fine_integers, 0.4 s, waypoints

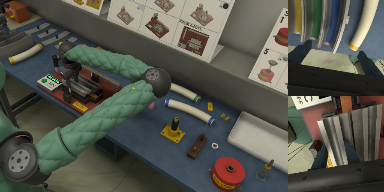R 523 57 94, 0 1 -100, 100 5 0, 38. L 507 652 166, 0 0 -100, 0 -100 0, 110. Camera -112 -808 992, 62 40 -68, 60 -79 8
52287,5685,9386,-21604,-22757,-69,3780,50745,65186,16624,31400,5,-39,11000

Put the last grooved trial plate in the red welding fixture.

52211,5601,9359,-21647,-22813,-38,0,50705,65142,16664,31412,-5,-38,11000
